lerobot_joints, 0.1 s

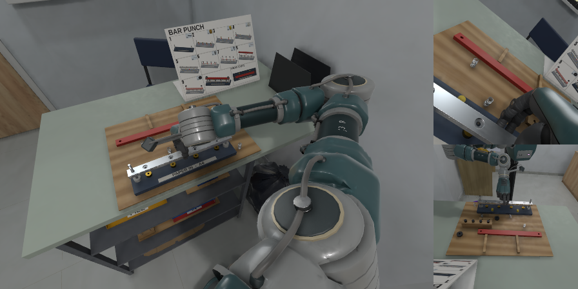R joints 58 80 -69 136 41 -78 83, 434 -269 876, 3 2 -100, 93 -37 1, 20, tips 14 29 124, 23 64 125, 6 64 126, -10 43 56, -22 41 51. Torso joints 630. Base. Camera 104 -63 1348, 43 -48 -76, -75 -67 0
{"j1.pos": 57.8, "j2.pos": 80.2, "j3.pos": -69.4, "j4.pos": 136.4, "j5.pos": 40.7, "j6.pos": -77.8, "j7.pos": 83.3, "grip.pos": 21, "thumb_x.pos": 14.3, "thumb_y.pos": 28.8, "thumb_z.pos": 124.5, "index_x.pos": 23.5, "index_y.pos": 63.9, "index_z.pos": 125.3, "middle_x.pos": 6.0, "middle_y.pos": 63.8, "middle_z.pos": 125.7, "ring_x.pos": -9.7, "ring_y.pos": 43.2, "ring_z.pos": 55.7, "little_x.pos": -21.8, "little_y.pos": 41.4, "little_z.pos": 51.0, "t1.pos": 630.3, "forward.pos": 0.0, "left.pos": 0.0, "turn_left.pos": 0.0}

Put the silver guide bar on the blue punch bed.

{"j1.pos": 56.5, "j2.pos": 80.2, "j3.pos": -70.2, "j4.pos": 136.0, "j5.pos": 39.0, "j6.pos": -76.8, "j7.pos": 84.0, "grip.pos": 5, "thumb_x.pos": 17.3, "thumb_y.pos": 59.4, "thumb_z.pos": 112.9, "index_x.pos": 21.5, "index_y.pos": 50.7, "index_z.pos": 120.3, "middle_x.pos": 5.4, "middle_y.pos": 46.7, "middle_z.pos": 117.6, "ring_x.pos": -9.8, "ring_y.pos": 43.5, "ring_z.pos": 55.5, "little_x.pos": -21.2, "little_y.pos": 40.8, "little_z.pos": 51.5, "t1.pos": 630.3, "forward.pos": 0.0, "left.pos": 0.0, "turn_left.pos": 0.0}
